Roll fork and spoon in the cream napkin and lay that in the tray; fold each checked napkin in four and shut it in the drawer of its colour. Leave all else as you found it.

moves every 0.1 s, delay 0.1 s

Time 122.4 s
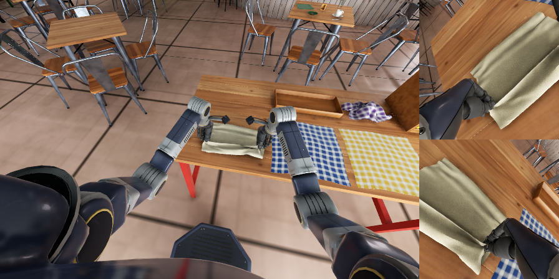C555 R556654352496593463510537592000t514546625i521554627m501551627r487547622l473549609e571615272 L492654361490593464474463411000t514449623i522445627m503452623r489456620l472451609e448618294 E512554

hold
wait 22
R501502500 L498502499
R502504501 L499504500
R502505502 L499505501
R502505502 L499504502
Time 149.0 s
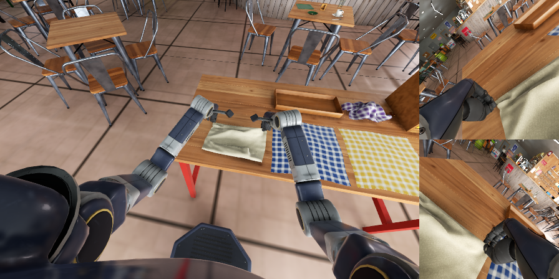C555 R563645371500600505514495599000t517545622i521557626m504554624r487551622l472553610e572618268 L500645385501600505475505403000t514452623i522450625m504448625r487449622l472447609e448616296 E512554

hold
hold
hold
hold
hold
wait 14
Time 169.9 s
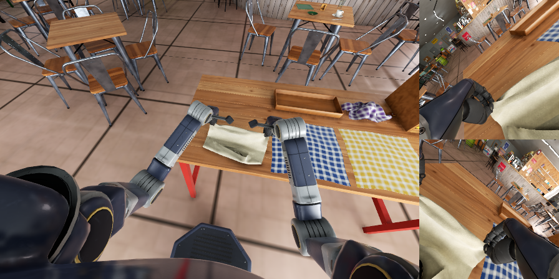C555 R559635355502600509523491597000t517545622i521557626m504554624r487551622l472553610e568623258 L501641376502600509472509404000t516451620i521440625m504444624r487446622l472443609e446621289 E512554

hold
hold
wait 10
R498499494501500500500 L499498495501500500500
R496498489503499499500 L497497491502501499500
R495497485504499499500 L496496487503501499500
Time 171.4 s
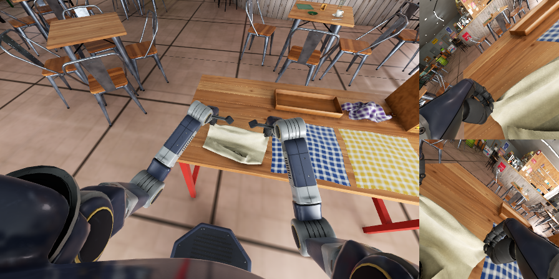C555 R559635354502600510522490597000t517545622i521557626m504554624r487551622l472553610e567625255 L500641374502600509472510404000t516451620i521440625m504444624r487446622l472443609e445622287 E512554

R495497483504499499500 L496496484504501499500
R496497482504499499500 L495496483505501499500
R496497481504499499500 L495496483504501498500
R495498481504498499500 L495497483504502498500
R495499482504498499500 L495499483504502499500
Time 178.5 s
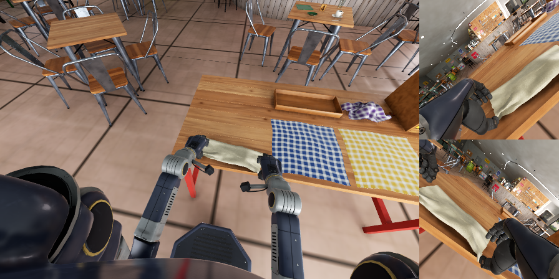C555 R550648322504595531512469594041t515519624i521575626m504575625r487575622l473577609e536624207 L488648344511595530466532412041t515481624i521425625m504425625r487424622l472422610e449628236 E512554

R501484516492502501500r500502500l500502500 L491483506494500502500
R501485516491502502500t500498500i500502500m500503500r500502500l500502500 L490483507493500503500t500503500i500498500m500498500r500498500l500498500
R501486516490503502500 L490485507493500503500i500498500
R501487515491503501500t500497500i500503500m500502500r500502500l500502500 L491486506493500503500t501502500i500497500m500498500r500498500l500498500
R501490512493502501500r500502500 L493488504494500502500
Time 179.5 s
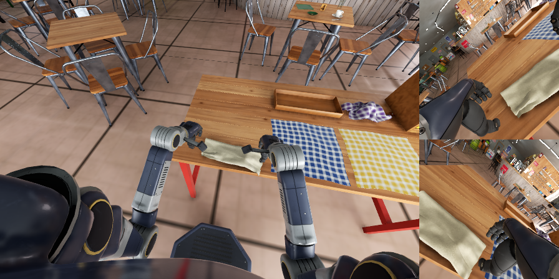C555 R551638333502600509519491598050t515514624i521580626m504579625r487580622l472581609e558630237 L481637348505599513464514408050t515486624i521421625m504421625r487420622l472418610e445630255 E512554

R499503495502499500500i500499500 L502503497501500500500t500501500i500499500m500499500r500499500l500499500
R499506492505497500500t500501501m500499500r500499500 L503507494503500499500t500502500i500498500m500498500r500498500l500498500
R498508489508496499500 L504509491505501498500
R498509487510496499500t501502500i500499500l500499500 L504510490505501498500t500502500i500498500m500498500r500498500l500498500
R498511486511496499500t501501500 L504511489506501498500
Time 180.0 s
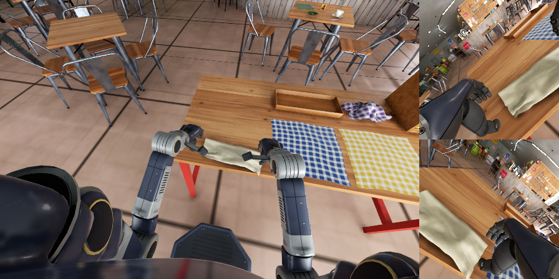C555 R550641330502598517514483597048t515515625i521579626m504579625r487579622l472581609e548629223 L483640346507598518464519409053t515487624i521419625m504419625r487419622l472416610e447630246 E512554

R498512486512495499500 L505513489506501497500t500502500i500498500m500498500r500498500l500498500
R497513485512494499500 L505514489506501497500
R497514485512495499500m500499500r500499500 L505514489507500498500t500502500m500498500r500498500
R497514485512495499500 L505514489507501498500i500499500e508491470
R498515485511496499500t500501500i500499500l500499500 L505515489506501497500t500502500i500498500m500498500r500498500l500499500
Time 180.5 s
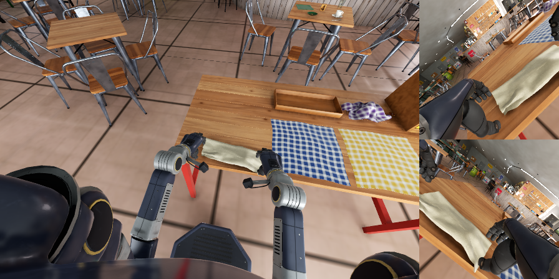C555 R549647323500592538505462592047t515516625i521578626m504578625r487579622l472581609e534621203 L486647341511595529464531412058t515489624i521417625m504417625r487416622l472414610e451626230 E512554

R499514488510496499500 L504514490505500497500
R499514490509497499500t500502500r500499500 L504514492504501498500t500502500i500498500r500498500l500498500
R499514493507498499500t500501500 L503513495504501499500
R500513495506499499500t499500500 L502513496503500499500
R500513497504499500500t500499500 L500513498l501500500
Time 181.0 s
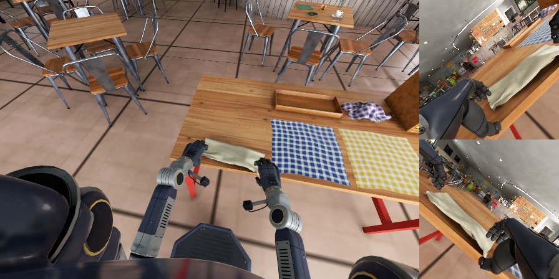C555 R548655319499585553499447585045t515517625i521577626m504577625r487577622l472580609e545618193 L488655337516592537464540416062t515492624i521415625m504415625r487414622l472412610e451623222 E512554

R500513498502500500500 L499513499501500499500
R500513500502500500500 L499512500l500499499
R500512500r500501500 L499512500501500500500m500499500
R499510500501500500500 L500511499l500500499
R500508499 L500508499
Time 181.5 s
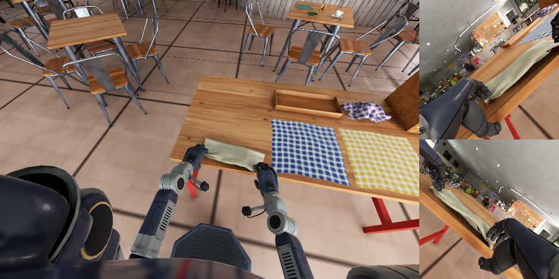C555 R548662319499582557499443582046t515516625i521577626m504577625r487578622l472580609e554618193 L488662337516591539464542417062t515492624i521414625m504415625r487414622l472411609e450623221 E512554

R499505499501500500500
Ll500500501
L500501499m501500500l500501501
Ll500500501
hold
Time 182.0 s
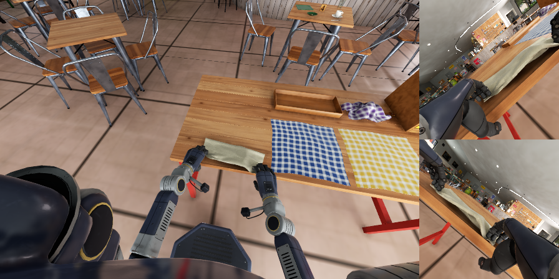C555 R548663319499582558499442582046t515516625i521578626m504578625r487578622l472580609e555618193 L488663337516591539464542417063t515492624i521414625m504413625r487414622l472412609e450623222 E512554

Lm500501501
Ri500500499 Lm500502501
Rt500501500i500499500r500497500l500498500 L500501499500500500500t500498500i500502500m500504500r500502500l500502500
R500500500500500500500t500505499i500497499m500498499r500494500l500494500 L500501499501500499500t500495500i500503500m500501500r500506500l500506500
R500500501501500500500t500503500i500497500m500496500r500497500l500497500 L500501498502500499500t500496500i500504500m500503500r500503500l500501500
R500500502502500500500t500505499m500498500r500496500l500497500 L500501497503500499500t500498500i500502500m500501500r500504500l500504500
R500499501502500500500t500510499i500495500m500497500l500498500 L500501496503500498500t500492500i500506500m500504500r500503500l500503500
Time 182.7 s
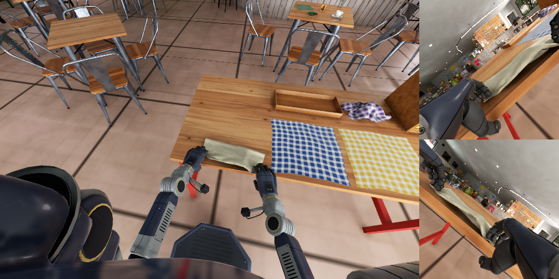C555 R548663319499581559499441581041t515520624i521576625m504577625r487574622l472576609e557618193 L488663337517589541465545418058t515488624i521416625m504414625r487418622l472415610e448622220 E512554

R500499501502500500500t499500500i499500500m500499500 L500501496504500498500t500497500i500504500l500501500
R500499502503500500500t500505500i500497500m500498500r500498500l500497500 L499500497504500498500t500496500i500505500m500505500r500504500l500503499
R500500501503500500500t500498500i500497500m500497500r500499500l500499500 L499501497504500498500i500505500m500505500
R499500500502500500500t500504500i500498500m500499500r500498500l500498500 L500501496504500499500t500497500i500505500m500505500r500504500
R500500500502500500500t501511497i500494499m500497499r500498500l500498500e510499502 L500500496504500499500i500505500m500505500l500503500
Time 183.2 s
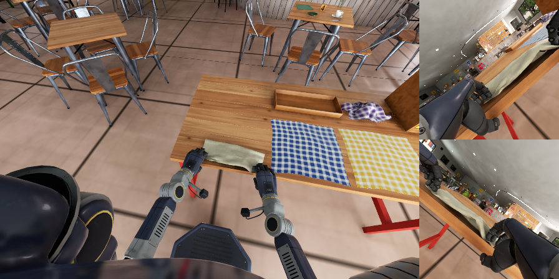C555 R548663320499578562499437578033t515525624i521572625m504574625r487571622l472573609e561618194 L488663335520585548466552422048t515483624i521421625m504419625r487423622l472421609e442621218 E512554

R500500500503500500500t500499500i500499500m500499500r500498500 L499500496504500498500t500496500i500505500m500505500r500503500l500504500
R499500499503500500500t500495501i500499500m500498500r500502500l500502500 L499501496504500498500i500505500m500505500
R499501498503500500500 L499501496504500498500t500496500i500505500m500505500r500504500l500504500
R500501499503500500500 L499501496504500498500m500506500
R500501499502500500500t500498500i500501500 L500500497504500499500t500495499m500502499r500504500l500504500
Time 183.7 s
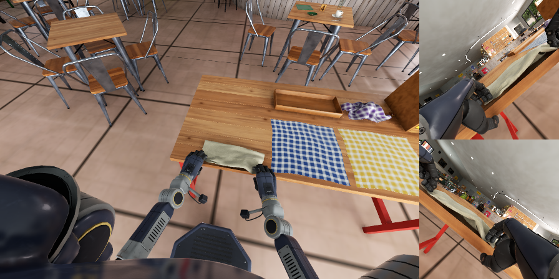C555 R548663320499575567499433575033t515524624i521571625m504572625r487571622l472573609e566618195 L488663334523580555468559426038t515478624i521427625m504425626r487428622l472426609e433620219 E512554

R500501499502500500500 L500500497503500499500t501486497i500508498m500505498r500504500l500504500
L499500498502500499500t500499500i500501500m500501500
Lt500492498i500506499m500504499r500503500l500503500
L500501499t499506502i500501501m500502501r500499500l500499500
Lt500497500i500502500m500501500r500501500l500501500
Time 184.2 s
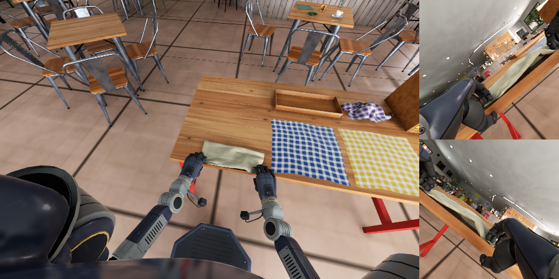C555 R548664320499573568499432573035t515522624i521572625m504572625r487572622l472573609e568618195 L488663333524578558469563429025t515470623i521431625m504429625r487433622l472431609e430620220 E512554

Ri500499500 Lt501489497i499507498m500503499r500502500l500502500
Rt500502500i500497500m500497500r500498500l500499500 L500501499500500500500t500502500i500502500m500503500r500501500l500501500
R499500500501500500500t500505499i500498500m500499500r500496500l500496500 L500501499501500499500t500501500i500502500m500501500r500503500l500503500
R499500500502500500500t500503500i500497500m500497500 L500502498502500499500t500501501i500503500m500501500
R499500499502500500500t500503500i500498500m500499500r500496500l501496500 L500502497504500499500t500496499i500504499
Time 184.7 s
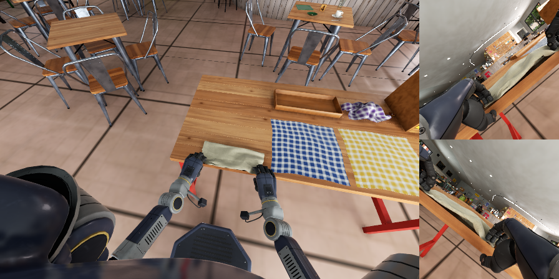C555 R548663320499572569499431572031t515525624i521571625m504572625r487569622l472571609e568618196 L488663333525576559470564430023t515469623i521432625m504431625r487435622l472432609e428619220 E512554

R500500499502500500500t501507498i500495499m500497499l501497500 L500502497505500498500t500502501i500503500m500503500e485499507
R499499499502500500500t500500501i500498500m500498500r500498500 L499502496505500498500t499503501i500504500m500504500
R499499500503500500500t500504499i500497499r500498500l500498500 L499501496504500498500t499502501i500504500m500504500r500501500l500501500
R499499500t499499501i500498500m500498500r500498500l500498500 L500501497504500498500t500500501i500505500m500505500
R500499500502500500500t500503500i500496500m500495500r500496500l500496500 L500501497504501498500i500502499m500501500r500503500l501503500
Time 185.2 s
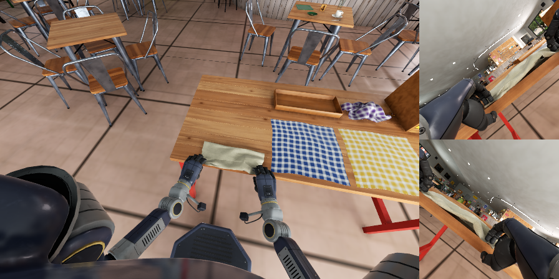C555 R548663320499569572499428569024t515529624i521567625m504569625r487565622l473567609e570617196 L488663331528570566473571436021t515469624i521434626m504433625r487436622l472434609e422619223 E512554

R499498499503500500500l500497500 Lt501493498i500506498m500502499r500503500l501504500
R499498499t500503500i500496500m500495500r500496500l500496500 L500500498502500499500t500496500i500506500m500506500r500504500l500504500
R499498499502500500500t500503500i500496500m500495500r500497500 L501499498502500499500t500497500i500504500m500505500
R500497499502500500500t500503500i500496500m500495500r500496500l500496500 L501498498502500499500i500504500m500505500r500504500l500503500
R500497499502500500500t500503500i500496500m500495500 L500498499t500498500i500506499m500506499
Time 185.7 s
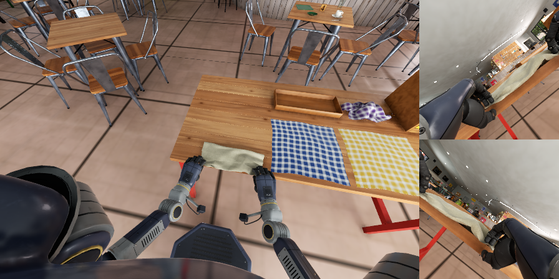C555 R548662320499566575499425566014t515532624i521562625m504562625r487560622l473562609e571617196 L488662331530566569474575439012t515465624i521438626m504437626r487441622l472439609e421618224 E512554

R500497499502500500500t499503500i500496500m500495500r500495500l500495500 L500498499502500499500t500497499i500504499m500502499r500503500l500503500
R499498499502500500500t499503500i500496500m500495500r500495500l500495500 L500498499t501490497i499506498m500503498r500503500l500503500
Rt500503500i500496500m500495500r500494500l500495500 Lt500497500i500504500m500505500r500506500l500505500
Rt500504500i500495500m500494499r500494500l500495500 L500499499m500504501r500506500l500505500
R500499499t500504500i500495500m500494499r500494500l500495500 Lt499501502m500503501r500506499l500505500
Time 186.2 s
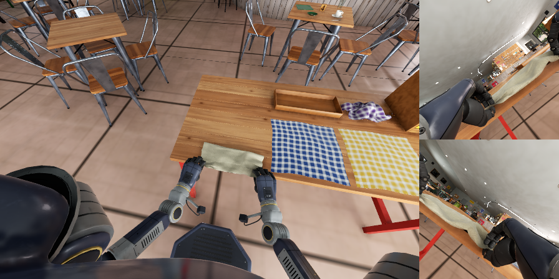C555 R548661319499564577499423564004t515537624i521556625m504556626r487553622l472555609e571617196 L488661330530564571475577441002t516460623i521443625m504443625r487447622l472444609e420618224 E512554

Rt500504500i500495500m500494499l500495500 Lt500498501i500505500m500506500r500505499l500505500
Rt500504500i500494499m500494499 Lt500496500i500505500r500501499l500504500
Rt500505500i500493498m500493499 Lt500494500i500506500m500507499
Rt500507500i500494499m500498499 Lt500493499i500507498m501502498
Rt500507498i499496499m500496498r500499500 Li499503499m501502498
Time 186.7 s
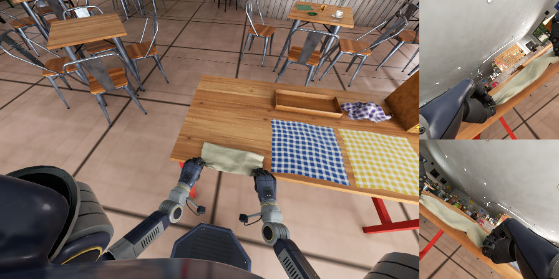C555 R548660320499564577499423564000t515538626i522553626m504552627r487548622l472549609e571617196 L488660330530564571475577441000t515460626i522446627m503446627r487451621l472451609e420618224 E512554

Rt501514495i499491497m501494497 Lt500491497i499507498m501506498
Rt502521491i498486495m501491496 Lt501484493i498512496m500508497r501501500
Rt503524490i498485494m501490496 Lt502477490i498516494m500510496r501502499
hold
Lm501509496
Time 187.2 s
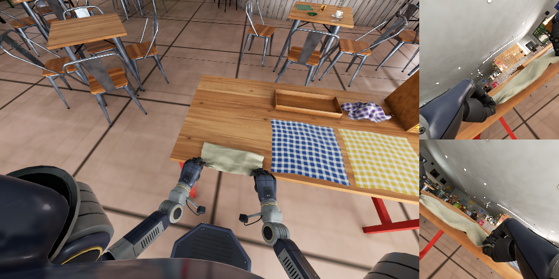C555 R547660320498564577499423564000t514540625i520553626m504552627r487547622l472549609e571617196 L488660330530564571475577442000t514459625i520446627m503447626r488452620l472451609e420618224 E512554

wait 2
R500500499 L499500500
R500497498 L499497500
R500493498 L499494499
R500490498 L500491499
R501488499499500500500 L500488500
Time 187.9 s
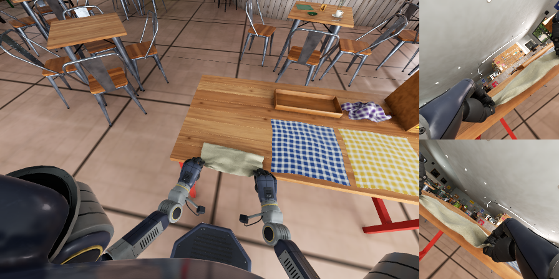C555 R547658318499564577499423564000t514540625i519553626m504550627r487547622l472549609e571616194 L488659330530564570475577441000t514458625i520446627m503448626r488452620l472451609e420617222 E512554

R501487500498500500500 L500487501498500501500
R501485501497500500500 L500485502496500502500
R501484502496500500500 L500484503496500502500
R502483503494500500500 L501483503495500502500
R502484503494500500500 L501483504494500502500
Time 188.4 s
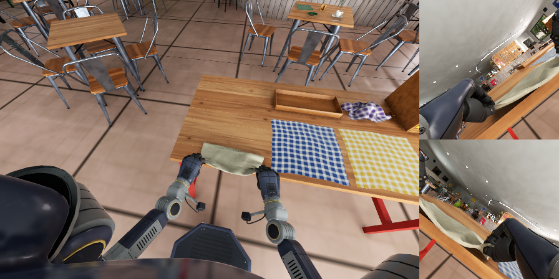C555 R548651319499569573499427569000t514540625i519553626m504550627r487547622l472549609e565615191 L488651331528569567473573437000t514458625i520446627m503448626r488452620l472451609e425617217 E512554

R501485502494500500500 L501484504495500502500
R501486502494500500500 L501486504495500502500
R501487502496500500500 L500488503496500502500
R501490502497500500500 L500491503497500501500
L501495501
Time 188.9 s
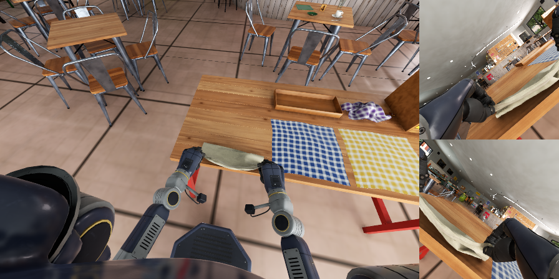C555 R549644320499576565499435576000t514540625i519553626m504550627r487547622l472549609e550616190 L488644333525576560470565430000t514458625i520446627m503448626r488452620l472451609e439617213 E512554

hold
hold
hold
hold
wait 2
L499500500500500501500
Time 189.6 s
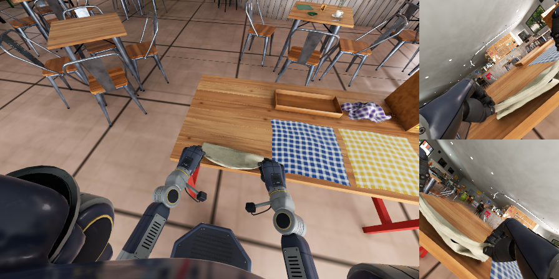C555 R549643320499576565499435576000t514540625i519553626m504550627r487547622l472549609e549617190 L488643333526576559470565430000t514458625i520446627m503448626r488452620l472451609e440617213 E512554

hold
L500499500500500500500
hold
hold
hold
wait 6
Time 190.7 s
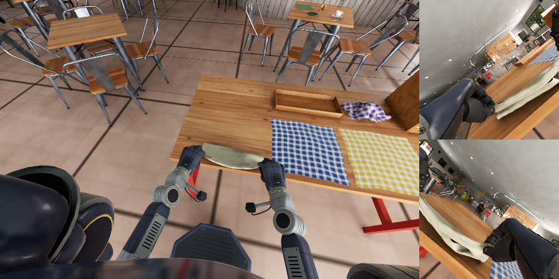C555 R549643320499576565499435576000t514540625i519553626m504550627r487547622l472549609e549617190 L488643333525577559470564430000t514458625i520446627m503448626r488452620l472451609e440617213 E512554

hold
hold
hold
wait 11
R499500497 L499501498
R499501494 L499502496
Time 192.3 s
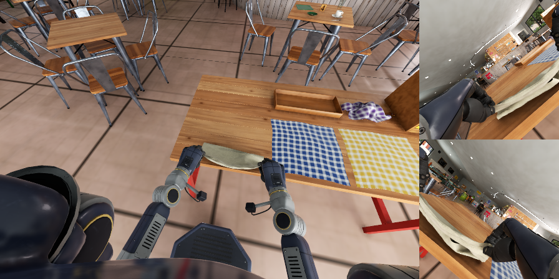C555 R549643320499576565499435576000t514540625i519553626m504550627r487547622l472549609e549616190 L488643333525576559470564430000t514458625i520446627m503448626r488452620l472451609e440617212 E512554

R499502492 L498503495
R499502492 L498504495
R498503491 L499505494
R497503490 L498505494
R498503489 L498505494
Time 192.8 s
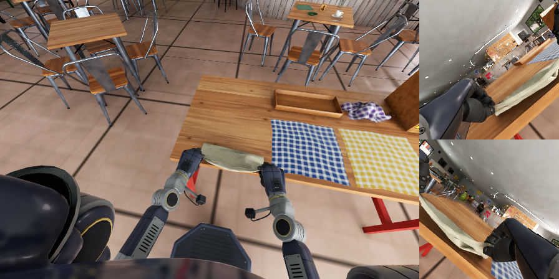C555 R548645315499576565499435576000t514540625i519553626m504550627r487547622l472549609e553613186 L487646330525576559470564430000t514458625i520446627m503448626r488452620l472451609e436616211 E512554

R498503490 L498505494
R499503491 L498505495
R499503492 L498503495
R498503493 L499502496
R498502495 L499502497
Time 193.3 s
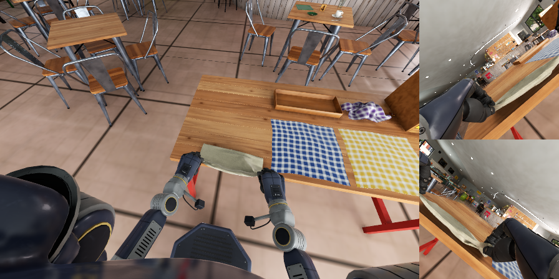C555 R547646311499576565499435576000t514540625i519553626m504550626r487547622l472549609e556610182 L486648328525576559470564430000t514458625i520446627m503448626r488452620l472451609e432614210 E512554

R499501497
hold
hold
hold
hold
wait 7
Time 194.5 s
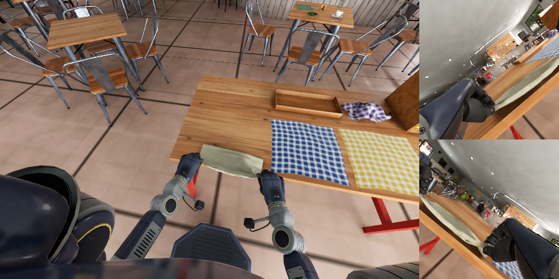C555 R547647310499576565499435576000t514540625i519553626m504550626r487547622l472549609e557609182 L486648327525576559470564430000t514458625i520446627m503448626r488452620l472451609e432614210 E512554

hold
hold
hold
hold
hold
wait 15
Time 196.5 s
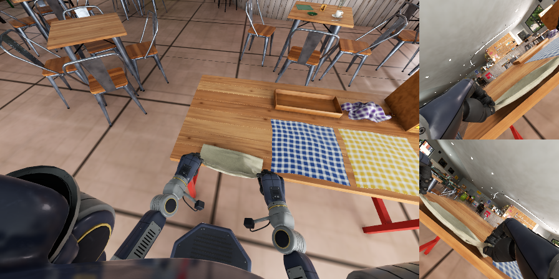C555 R547647310499576565499435576000t514540625i519553626m504550626r487547622l472549609e557609182 L486648327525576559470564430000t514458625i520446627m503448626r488452620l472451609e432614210 E512554

hold
hold
hold
hold
hold
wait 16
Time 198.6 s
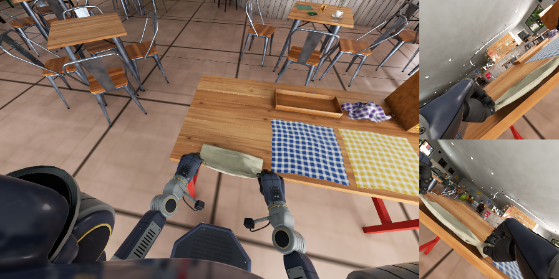C555 R547647310499576565499435576000t514540625i519553626m504550626r487547622l472549609e557609182 L486648327525576559470564430000t514458625i520446627m503448626r488452620l472451609e432614210 E512554

hold
hold
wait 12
R499500497 L500500497
R499500495 L499500495
R499500493 L499501494
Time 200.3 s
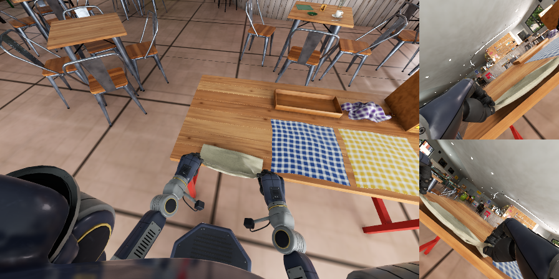C555 R547647309499576565499435576000t514540625i519553626m504550626r487547622l472549609e557609181 L486648327525577559470564430000t514458625i520446627m503448626r488452620l472451609e431613210 E512554

R499500493 L499501493
R498500492 L498501492
R498500492e507494495 L498501493
R498500494e507495496 L499500494
R499501496 L499500495
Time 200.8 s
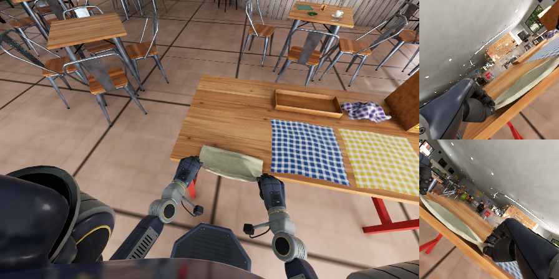C555 R546647306499576565499435576000t514540625i519553626m504550626r487547622l472549609e561605179 L486649323525576559470564430000t514458625i520446627m503448626r488452620l472451609e428611208 E512554

hold
R500500499
hold
hold
L500500500
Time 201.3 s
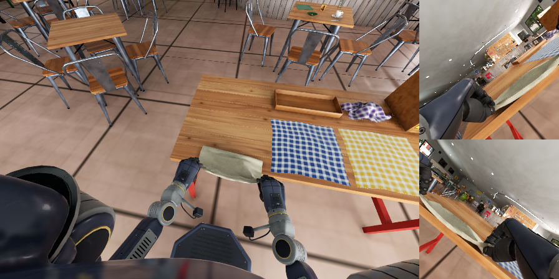C555 R546647305499576565499435576000t514540625i519553626m504550626r487547622l472549609e561605178 L485649322525576559470564430000t514458625i520446627m503448626r488452620l472451609e428611207 E512554

hold
hold
L500501500
hold
hold
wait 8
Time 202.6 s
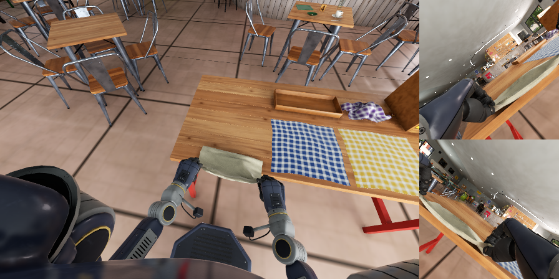C555 R546647305499576565499435576000t514540625i519553626m504550626r487547622l472549609e561605178 L485649322525576559470564430000t514458625i520446627m503448626r488452620l472451609e428611208 E512554

hold
hold
hold
hold
hold
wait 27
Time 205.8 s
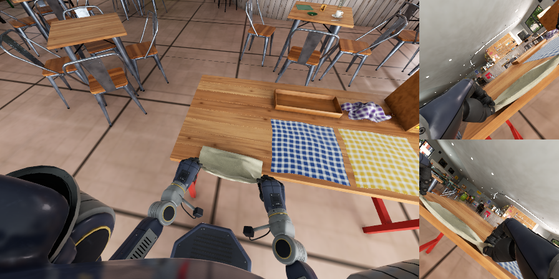C555 R546647305499576565499435576000t514540625i519553626m504550626r487547622l472549609e561605178 L485649322525576559470564430000t514458625i520446627m503448626r488452620l472451609e428611208 E512554

hold
hold
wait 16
R500506501 L500504501
R500512502 L500509503
R500516504 L501513503
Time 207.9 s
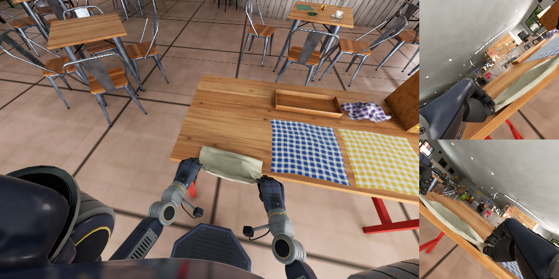C555 R546649305499576565499435576000t514540625i519553626m504550626r487547622l472549609e562606180 L485651323525576559470564430000t514458625i520446627m503448626r488452620l472451609e427612209 E512554

R500519504 L501515503
R500519504 L501515503
R500518504 L501514503e494505511
R501514503 L501511502
R501510502t503523491m501493496 L501507501t503478491i500515494r500499500
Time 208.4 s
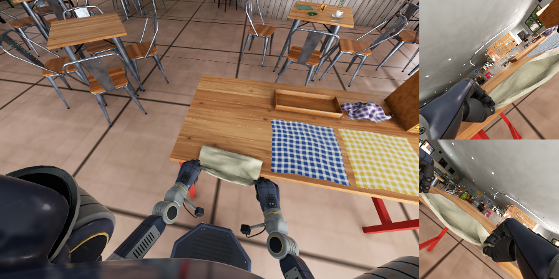C555 R546659308499576565499435576000t514540625i519553626m504550626r487547622l472549609e566610184 L486659325525576559470565430000t514458625i520446627m503448626r488452620l472451609e424614214 E512554

Rt502516494i501490496m501497497r500504500l500503500 L500504501t502485494i500510496m501504497r500496501l500497500
R500501500t501503497i502502499m500505498r500507499l500507500 Lt501499498i501497500m501496499r499491501l500492501
Rt501493499i501509500m500511500r500512500l500513500 Lt500508499i500494498m501492499r500491500l500489501
Rt500491500i500507499m500510500r501508500l500509500 Lt500510500i500493499m500492500r500491501l500490500
Rt500490501i500506499r500508500l500507500 Lt500510501i500494499m500494500r500494501l501493499
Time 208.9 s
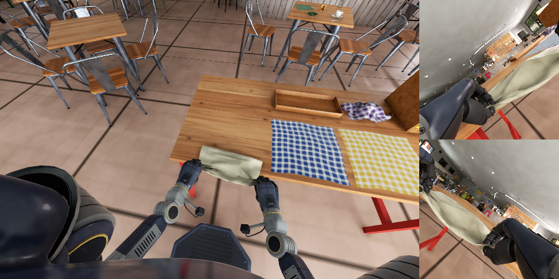C555 R547660308499576565499435576008t515536624i521560626m504559626r488557622l472560609e567610185 L486660325525576559470564430007t515463624i521441625m504441625r488442621l472440610e424615215 E512554

Rt500496500i500501499l500503500 Lt500504501i500497500
Rt500499500
Rt500497500i500504500m500504499r500505500l500505500 Lt500504500i500497500m500496500r500495500l500495500
Rt500494500i500506500m500506499r500507500l500507500 Lt500506500i500494500m500494500r500493500l500493500
Rm500506500
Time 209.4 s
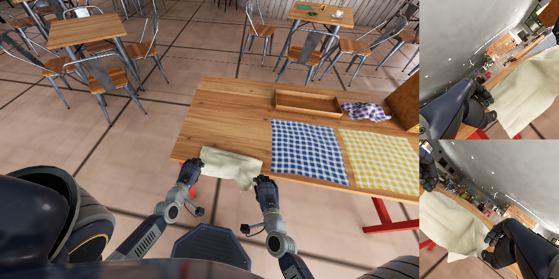C555 R547660308499576565499435576019t515530624i521564625m504564625r488565621l472567609e567610185 L486660325525577559470564430020t515471624i521436625m504435625r488435622l473433609e424615215 E512554

hold
hold
hold
Rt500495500i500505500m500504500r500504500l501505500 Lt500504500i500497500m500496500r500497500l500496500
Rt500493500i500507500m500507500r500507500l501507500 Lt500507500i500493500m500493500r500493500l500493500
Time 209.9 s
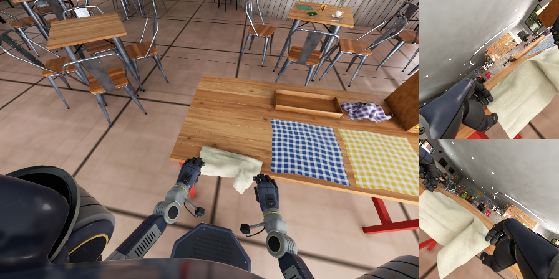C555 R547660308499576565499435576027t515526624i521568625m504569625r487569621l472571609e567610185 L486660325525577559470564430027t515474625i521432625m504432625r488431622l473429609e424615215 E512554

Rm500506500
Rl500503500
hold
hold
hold
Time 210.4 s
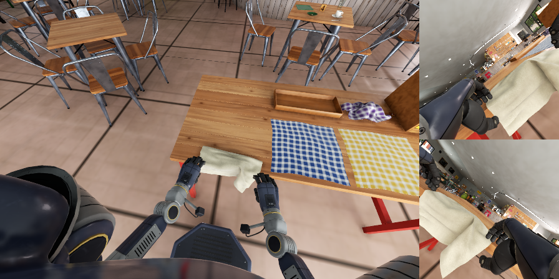C555 R547660308499576565499435576039t515520624i521574625m504574625r487575621l473577609e567610185 L486660325525577559470564430040t515480625i521426625m504426625r488425622l473423609e424615215 E512554

hold
hold
hold
hold
R500499496t500498500i500502500m500501500r500501500l500502500 L498499496t500502500i500499500m500499500r500499500l500499500
